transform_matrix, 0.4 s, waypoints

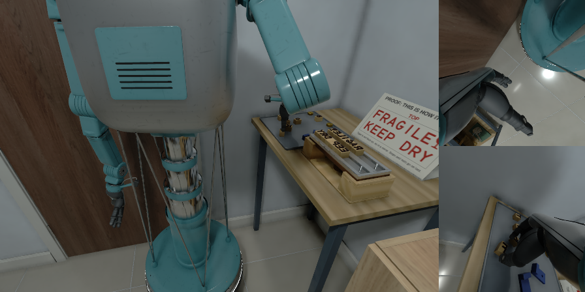R 199 -383 851, 0 0 -100, 99 -14 0, 26, tips 15 18 125, 15 76 126, 7 44 74. L -74 279 542, -82 -3 -57, -54 -29 79, 96, tips 15 12 123, 21 -106 124, 4 -106 125. Base. Camera -648 -204 1268, 85 8 -52, 8 -100 -3
right matrix: 0.143 0.990 -0.001 0.199 0.990 -0.143 0.002 -0.383 0.002 -0.001 -1.000 0.851; gripper: 0.026; thumb: 0.015 0.018 0.125; index: 0.015 0.076 0.126; middle: 0.007 0.044 0.074
left matrix: 0.189 -0.541 -0.820 -0.074 -0.956 -0.292 -0.028 0.279 -0.224 0.789 -0.572 0.542; gripper: 0.096; thumb: 0.015 0.012 0.123; index: 0.021 -0.106 0.124; middle: 0.004 -0.106 0.125
base: 0.000 0.000 0.000

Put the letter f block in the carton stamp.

right matrix: 0.143 0.990 -0.001 0.199 0.990 -0.143 0.002 -0.383 0.002 -0.001 -1.000 0.828; gripper: 0.027; index: 0.015 0.075 0.126
